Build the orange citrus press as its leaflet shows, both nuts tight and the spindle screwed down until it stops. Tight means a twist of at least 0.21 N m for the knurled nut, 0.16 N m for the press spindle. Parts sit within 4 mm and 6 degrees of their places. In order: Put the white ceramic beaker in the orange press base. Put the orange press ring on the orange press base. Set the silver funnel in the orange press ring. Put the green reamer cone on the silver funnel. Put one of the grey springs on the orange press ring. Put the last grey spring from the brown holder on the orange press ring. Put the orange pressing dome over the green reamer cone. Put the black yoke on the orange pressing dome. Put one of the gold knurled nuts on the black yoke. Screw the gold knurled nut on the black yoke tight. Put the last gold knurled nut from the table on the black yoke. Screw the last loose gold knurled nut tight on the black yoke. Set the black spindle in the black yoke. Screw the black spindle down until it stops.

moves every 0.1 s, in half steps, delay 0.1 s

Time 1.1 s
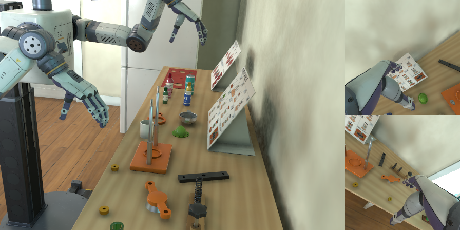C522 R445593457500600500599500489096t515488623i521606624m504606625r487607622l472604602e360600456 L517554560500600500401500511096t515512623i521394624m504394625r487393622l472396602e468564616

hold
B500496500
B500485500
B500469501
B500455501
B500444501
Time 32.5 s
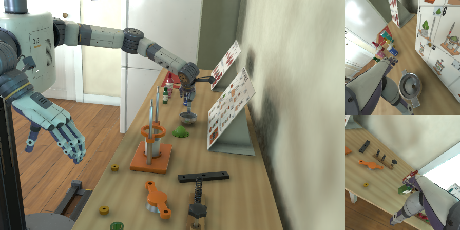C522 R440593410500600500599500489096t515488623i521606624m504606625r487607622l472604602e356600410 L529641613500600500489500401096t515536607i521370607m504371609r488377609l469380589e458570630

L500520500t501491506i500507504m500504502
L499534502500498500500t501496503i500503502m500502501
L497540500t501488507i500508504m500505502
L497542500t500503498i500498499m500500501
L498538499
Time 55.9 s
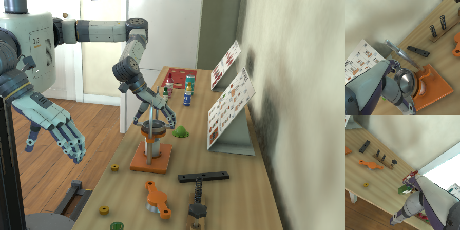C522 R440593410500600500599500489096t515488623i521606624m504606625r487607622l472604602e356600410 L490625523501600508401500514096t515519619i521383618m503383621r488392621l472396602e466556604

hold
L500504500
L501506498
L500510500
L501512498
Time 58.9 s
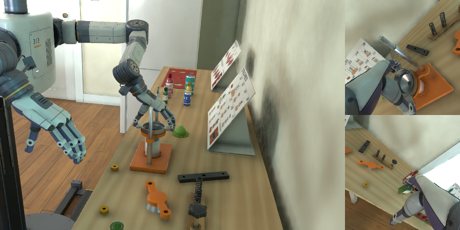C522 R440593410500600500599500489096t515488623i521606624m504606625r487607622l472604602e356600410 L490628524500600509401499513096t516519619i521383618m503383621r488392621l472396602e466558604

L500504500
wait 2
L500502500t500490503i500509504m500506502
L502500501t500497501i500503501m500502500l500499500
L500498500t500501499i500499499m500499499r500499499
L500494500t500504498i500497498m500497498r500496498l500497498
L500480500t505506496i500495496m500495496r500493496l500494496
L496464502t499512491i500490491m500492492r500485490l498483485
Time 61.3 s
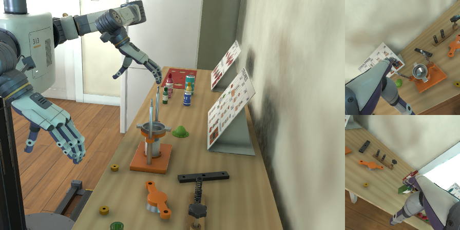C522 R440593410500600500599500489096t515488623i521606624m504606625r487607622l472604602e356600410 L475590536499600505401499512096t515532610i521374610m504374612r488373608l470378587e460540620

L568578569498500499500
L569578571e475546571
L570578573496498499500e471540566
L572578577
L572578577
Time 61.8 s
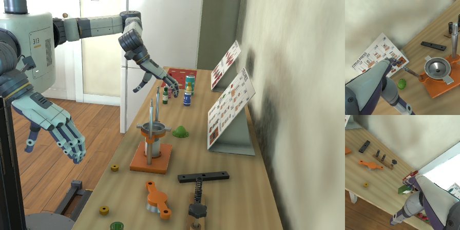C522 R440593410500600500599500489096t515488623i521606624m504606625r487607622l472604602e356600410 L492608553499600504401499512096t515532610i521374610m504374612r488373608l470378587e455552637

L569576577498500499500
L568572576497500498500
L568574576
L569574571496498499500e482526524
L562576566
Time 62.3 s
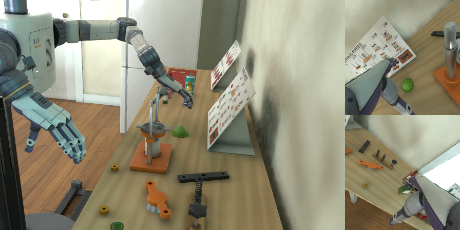C522 R440593410500600500599500489096t515488623i521606624m504606625r487607622l472604602e356600410 L508626571500600502401499512096t515532610i521374610m504374612r488373608l470378587e448561648

L553572559
L535566540
L520554520
L506532505
hold
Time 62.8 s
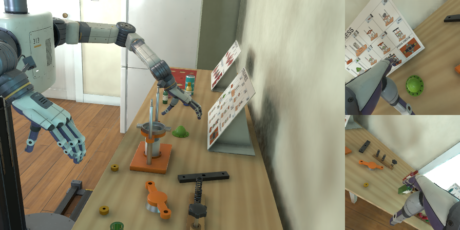C522 R440593410500600500599500489096t515488623i521606624m504606625r487607622l472604602e356600410 L518642583499600500401499511096t515532610i521374610m504374612r488373608l470378587e446568650

hold
L500500500
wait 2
Li500501501
Lt500496503i501505505m500503502r499509505l500501501
Lt502490508i502514511m501509507r499545508l501518513
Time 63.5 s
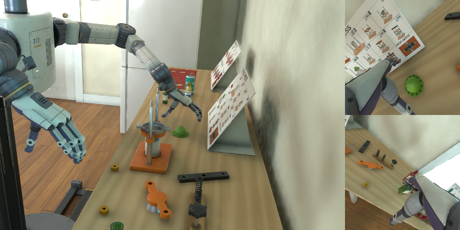C522 R440593410500600500599500489096t515488623i521606624m504606625r487607622l472604602e356600410 L519644583500600500401500511096t515532610i521374610m504374612r488373608l470378587e447569649

Lt501484511i502515511m502516511r501578485l505559515
Lt500484510i502515509m502517511r502573460l508578488
Lt501489506r502542453l506562460
Lt499494502
Lr501502492l501504479
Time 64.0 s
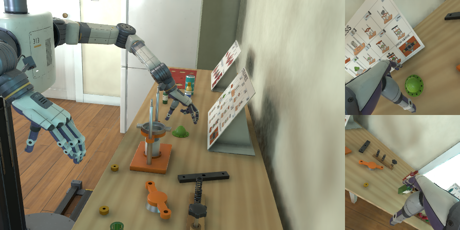C522 R440593410500600500599500489096t515488623i521606624m504606625r487607622l472604602e356600410 L519644583500600500401500511096t516514622i524392624m506392625r489458578l478457583e447569649

Lr501500498l500500494
L501504498t499486502i500512501m500512500r501500498l501499497
L501510496t500484502
L501516496i500513500m500512500r500500498
L502520497i500511500m500512500
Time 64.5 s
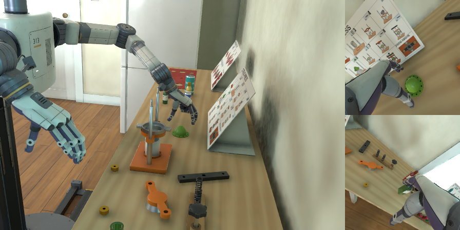C522 R440593410500600500599500489096t515488623i521606624m504606625r487607622l472604602e356600410 L519645583500600500401500511085t515503624i524404626m506403625r490460567l478461560e447569649

L503520500t500493500i500511500m500512500
L503520500t500500498i500506500m500505500
L501520498t500501498i500503500m500504500
L500520497t500505499i500502500
L498520496t500497500i500504500m500505499r500500499l500500499
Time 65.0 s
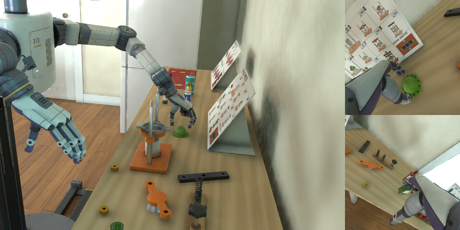C522 R440593410500600500599500489096t515488623i521606624m504606625r487607622l472604602e356600410 L519649583500600500401500511064t515495625i524416625m506415625r490460566l479461560e447571648

L500518497i500501500m500501500l501500500
L500520497500502500500t500495500i500499500
L501520498t500499500i500499500m500499500
L501520498t500493500i500503500m500503500l500500499e505502494
L500520500t500498500i500499500m500499500l499500500
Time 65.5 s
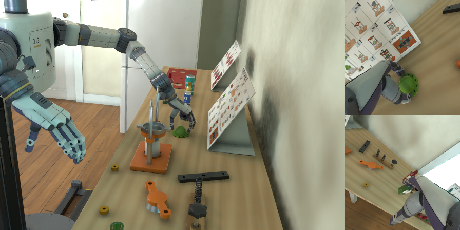C522 R440593410500600500599500489096t515488623i521606624m504606625r487607622l472604602e356600410 L519654582500600500401499512059t515492625i524418625m506417625r490460566l479461560e448574646

L500514500t500494500i500502500m500502500
Lt499501500i500498500m500498500r500500501l500500501
hold
hold
L500502500t500495500i500505500m500505500
Lt500495500m500505500
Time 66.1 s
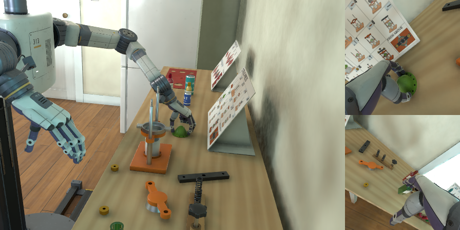C522 R440593410500600500599500489096t515488623i521606624m504606625r487607622l472604602e356600410 L519657582500600500401500512056t515489625i524418625m506418625r490460566l479461560e449574646

Lt500495500i500505500
Lt500501500i500505500m500505500
Li500505500m500500501
Li500505500
Lt500499500i500501500m500501500
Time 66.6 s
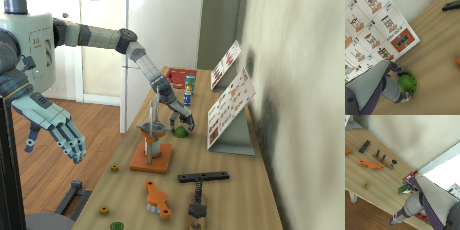C522 R440593410500600500599500489096t515488623i521606624m504606625r487607622l472604602e356600410 L519657582500600500401500512049t515488625i524425626m506423625r490460566l479461560e449574646

Lt501490499i499503499m500504499r500500498l500500499
Lt501482498i499506499m500508498r500500497l500500497
Lt502478496i499509498m500510497l501500497
Li499510498r500500497
Lt502479496i499511498m500511497r500500497l501499497
Lr500500497
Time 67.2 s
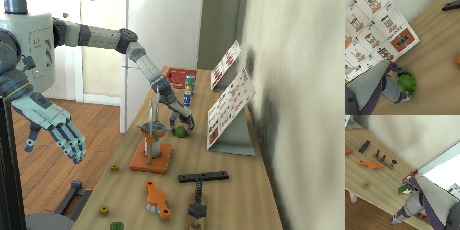C522 R440593410500600500599500489096t515488623i521606624m504606625r487607622l472604602e356600410 L519657582500600500401500512045t515485624i524426625m506424625r490460563l479461557e449574646

Lt501479496r500500497
Lr500500497l500500498
hold
Lr500499497l500500498
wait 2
L496480499r499499499l500499499
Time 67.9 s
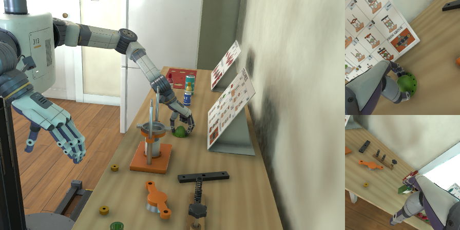C522 R440593410500600500599500489096t515488623i521606624m504606625r487607622l472604602e356600410 L519657582500600500401500512045t515485624i524426625m507425625r491459557l479460552e449574646

L488460496
L466440491
L440434486r500498499l500499499
L418430479
L407430473e479470530
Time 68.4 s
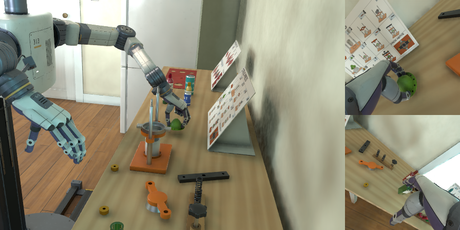C522 R440593410500600500599500489096t515488623i521606624m504606625r487607622l472604602e356600410 L512646580500600500401500512045t515485624i524426625m507425625r490458556l478458551e446571649

L400430472e483470522
L397426473e484470520
L394428473e486476517
L395432471e495476506
L400434460499498502500e511474489
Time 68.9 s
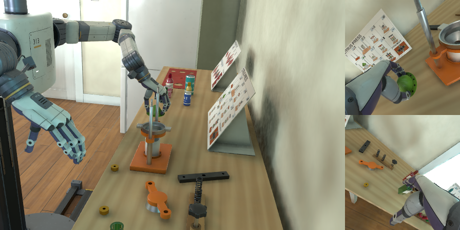C522 R440593410500600500599500489096t515488623i521606624m504606625r487607622l472604602e356600410 L488629573500600500401500512045t515485624i524426625m507425625r490457556l478458551e442565655

L407436447
L420444424
L434458405502500501500
L456476384e584488370
L475492373e579492356
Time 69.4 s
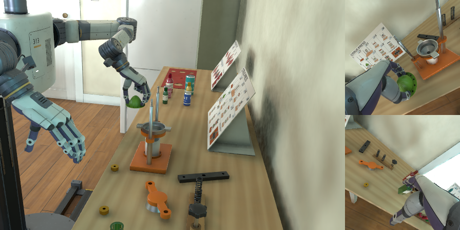C522 R440593410500600500599500489096t515488623i521606624m504606625r487607622l472604602e356600410 L469616557500600500401500511045t515485624i524426625m507425625r490457556l478458551e450560646

L489500372e565502355
L495502377e549508366
L515502397e530506394
L538504423e517504427
L558504452e507502465
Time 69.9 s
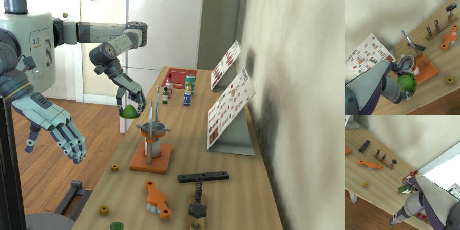C522 R440593410500600500599500489096t515488623i521606624m504606625r487607622l472604602e356600410 L469616530500600501401500511045t515485624i524426625m507425625r490457556l478458551e464560615

L571504471e503500487
L576504484
L577504489
L567506492
L556504496
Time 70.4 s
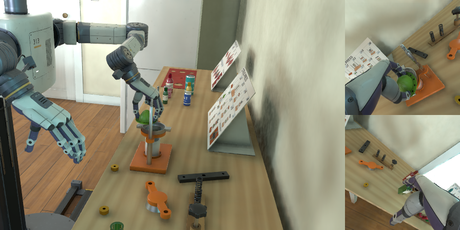C522 R440593410500600500599500489096t515488623i521606624m504606625r487607622l472604602e356600410 L485617524499600500401499511045t515485624i524426625m507425625r490457556l478458551e465560610

L534504499
L516500500
hold
hold
hold
hold
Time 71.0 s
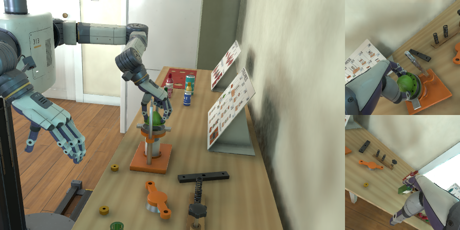C522 R440593410500600500599500489096t515488623i521606624m504606625r487607622l472604602e356600410 L492618523500600500401500511045t515485624i524426625m507425625r490457556l478458551e465561610

L497502500
L497504500501500498500
L497506500
L498508499
L498510499
L498512499
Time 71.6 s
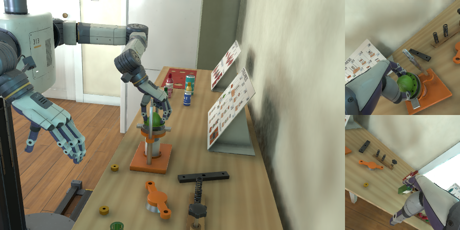C522 R440593410500600500599500489096t515488623i521606624m504606625r487607622l472604602e356600410 L491619523500600501401500511045t515485624i524426625m507425625r490457556l478458551e465562610

L500512500
L500512500
L500512500
L500514500
L500514500
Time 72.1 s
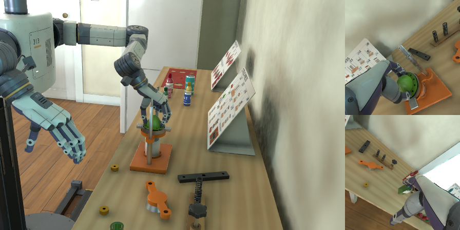C522 R440593410500600500599500489096t515488623i521606624m504606625r487607622l472604602e356600410 L491622523500600501401500511045t515485624i524426625m507425625r490457556l478458551e465563609

L500514500
L500512500
L500512500
L500508500
hold
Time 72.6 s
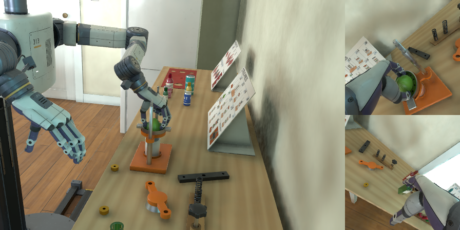C522 R440593410500600500599500489096t515488623i521606624m504606625r487607622l472604602e356600410 L491625523501600501401500511045t515485624i524426625m507425625r490457556l478458551e465565609

hold
L500500500t501484498i499508499m500508498
L500498500t500495500i500503500m500503500
L500496500t500501500i500499500m500499500
L500492500t500503500i500497500m500497500
L500480500t500503500i500497500m500497500
L500464500
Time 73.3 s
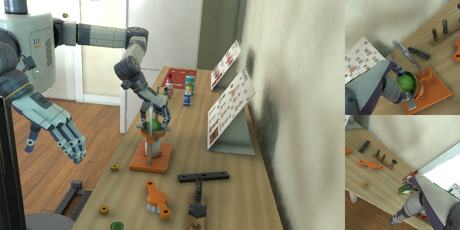C522 R440593410500600500599500489096t515488623i521606624m504606625r487607622l472604602e356600410 L491625523500600501401500511048t515487624i525424625m506423625r490457556l478458551e465565609

L498446499t500499500i500497500m500498500r500501502l500501501
L490438500i499497500r500503503l500500503
L457448507r500502506l500501504e499466502
L420464514r500501504l501502506
L392478525
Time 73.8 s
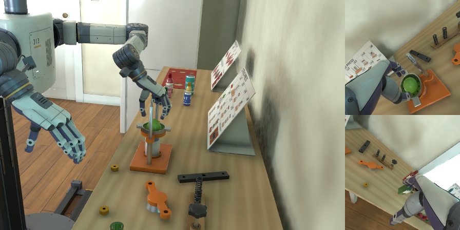C522 R440593410500600500599500489096t515488623i521606624m504606625r487607622l472604602e356600410 L489614524501600500401500511052t515488624i524420625m507420625r490460559l478458553e465560610

L390480536r500499504l500501502
L423476566l500500502e489486550
L467466594r500500502e475474590
L503462616r500500502
L519466622r500501501
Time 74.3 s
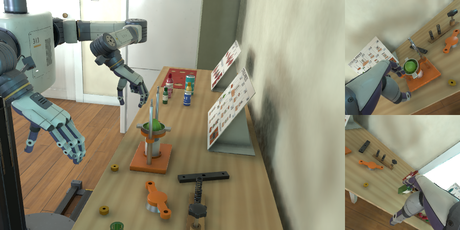C522 R440593410500600500599500489096t515488623i521606624m504606625r487607622l472604602e356600410 L469607535501600500401501511052t515487624i524420625m507420625r490459565l478460559e463556619

L528462621
L530462615l501501501e425486624
L527462615e415488619
L526464617e405490611
L528466623
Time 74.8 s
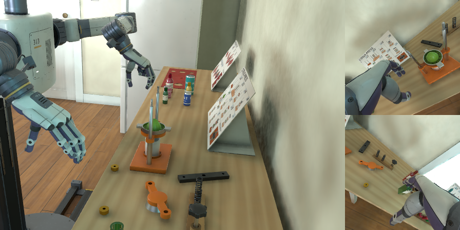C522 R440593410500600500599500489096t515488623i521606624m504606625r487607622l472604602e356600410 L474599563501600500401500511052t515487624i524420625m507420625r490460566l479461560e447553649

L529466625
L528468623
L526470622
L526470617
L525470608
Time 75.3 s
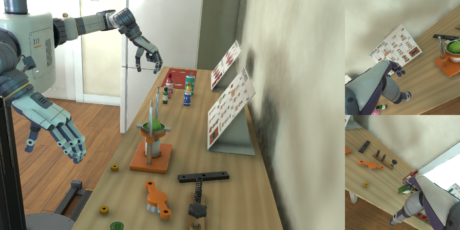C522 R440593410500600500599500489096t515488623i521606624m504606625r487607622l472604602e356600410 L480591591500600500401500511052t515487624i524420625m507420625r490460566l479461560e422554670

L520474584500500500500
L514480560
L507488531
L503494512
hold
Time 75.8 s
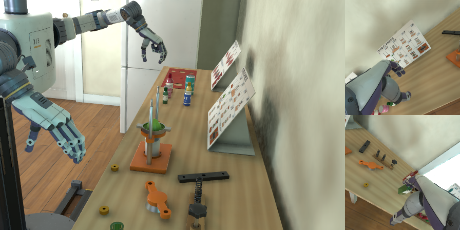C522 R440593410500600500599500489096t515488623i521606624m504606625r487607622l472604602e356600410 L484585610500600500401500511052t515487624i524420625m507420625r490460566l479461560e408556676

hold
R500496500 L500496500
R500484500e500484500 L500484500e500480500
R500466500e500466500 L500466500e500462500
R500448500e501450498 L500450497e500448500
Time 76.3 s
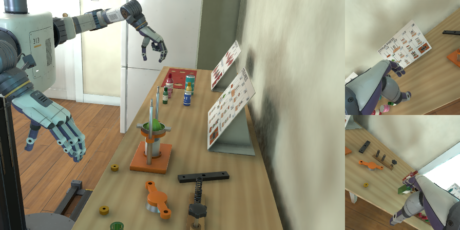C522 R440591410500600500599500489096t515488623i521606624m504606625r487607622l472604602e356600409 L484583610500600500401500511052t515487624i524420625m507420625r490460566l479461560e408556676

R500440500e504444495 L498440499e503448500
R500446500e502448497 L500446500e503452500
R500450500e501452498 L502450501e501454498
R500454500e500454500 L500456500e500454500
R500454500e499454502 L500454500e500454500
